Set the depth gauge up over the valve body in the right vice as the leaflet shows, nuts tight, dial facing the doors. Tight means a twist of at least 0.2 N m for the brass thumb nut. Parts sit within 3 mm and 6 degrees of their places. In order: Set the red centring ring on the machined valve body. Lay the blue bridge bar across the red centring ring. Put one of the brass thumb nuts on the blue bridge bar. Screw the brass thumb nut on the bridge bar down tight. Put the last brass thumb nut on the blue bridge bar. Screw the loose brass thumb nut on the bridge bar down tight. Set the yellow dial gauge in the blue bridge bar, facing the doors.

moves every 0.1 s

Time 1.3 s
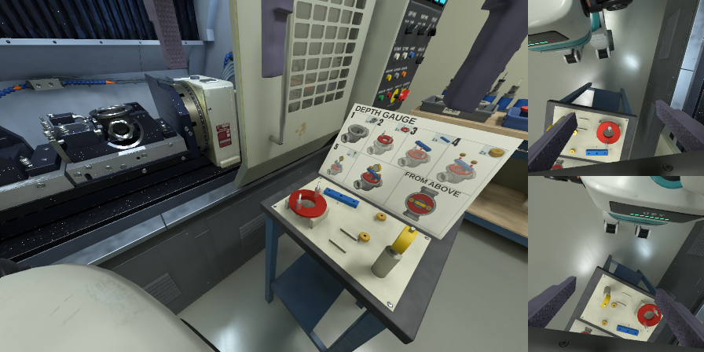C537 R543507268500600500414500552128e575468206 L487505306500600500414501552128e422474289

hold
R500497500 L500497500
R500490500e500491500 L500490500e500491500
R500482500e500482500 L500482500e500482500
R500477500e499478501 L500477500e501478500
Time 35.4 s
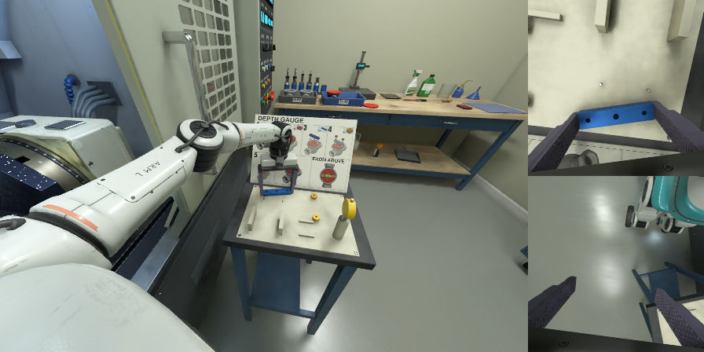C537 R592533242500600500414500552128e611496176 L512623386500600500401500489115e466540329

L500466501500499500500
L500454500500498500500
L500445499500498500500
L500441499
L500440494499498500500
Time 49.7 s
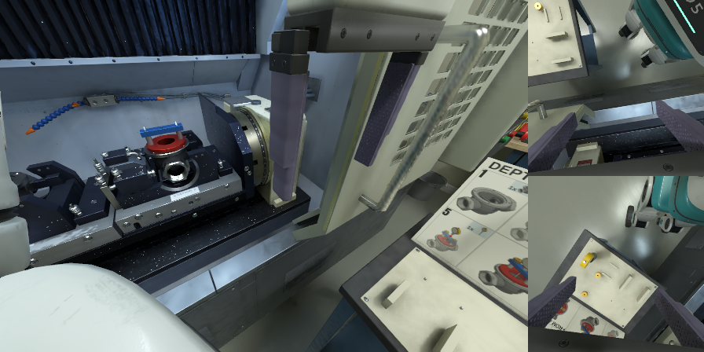C537 R591533242500600500414500552128e610496175 L520533294500600500413500450128e446475298

L501500499500501500500 B498500464
R501500499 B498500456
B498500449
R500500499 B498500443
B498500437
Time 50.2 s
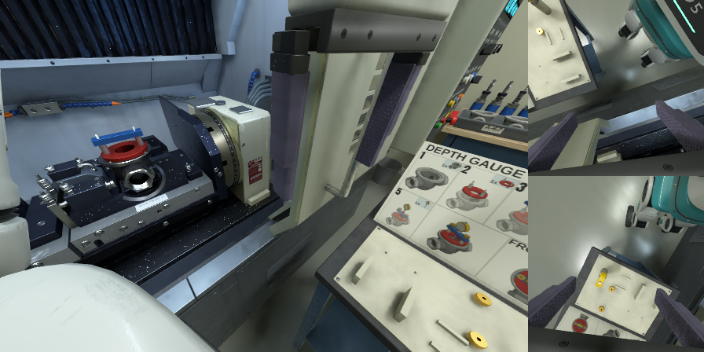C537 R592533242500600500414500552128e611496176 L520533294500600500413499451128e446475298

B497500431
B497500427
R500500499 B497501423
B497501421
L500500500 B497500420
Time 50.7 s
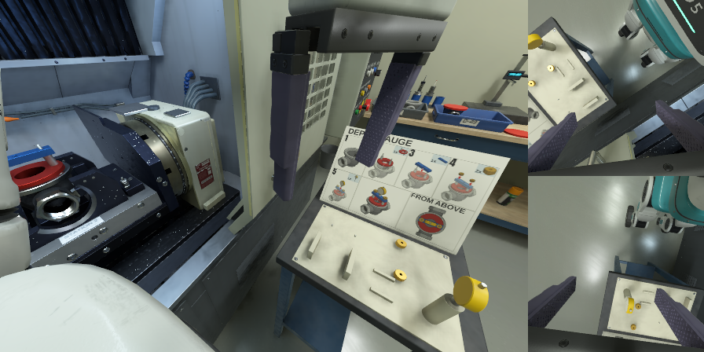C537 R592533242500600500414500552128e611496176 L520533294499600500413499451128e446475298

B497500420
B497500420
B497500422
B497500425
B497500429
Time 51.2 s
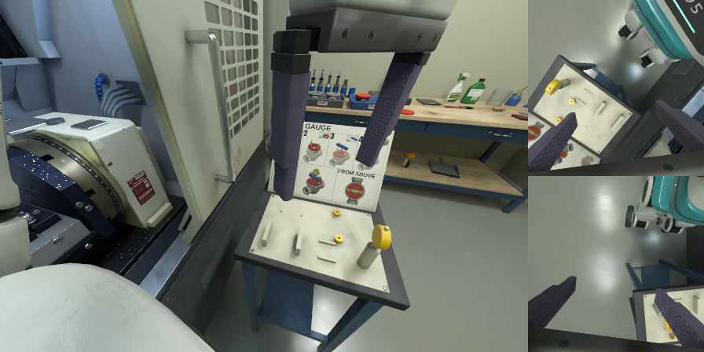C537 R592533242500600500414500552128e611496176 L520533294499600500413499451128e446475298

B497500434
B497500440
B498500446
B498500453
R500500501 B498500461
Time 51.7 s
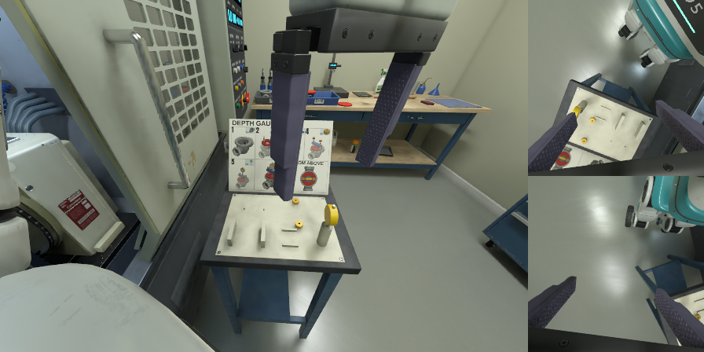C537 R592533242500600500414500552128e611496176 L520533294499600500413499451128e446475298

L499500500 B499500469
B500500478
B500500487
R499500502 L500500501
R499500501
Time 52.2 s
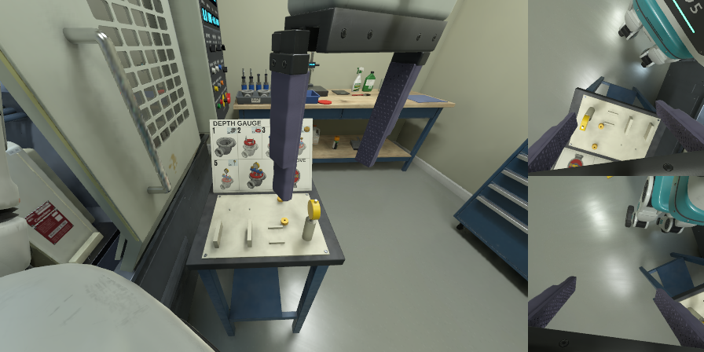C537 R592533242500600500414500552128e611496176 L520533294499600500413499451128e445475298

hold
hold
L500500500
hold
hold
L499506514500491500460
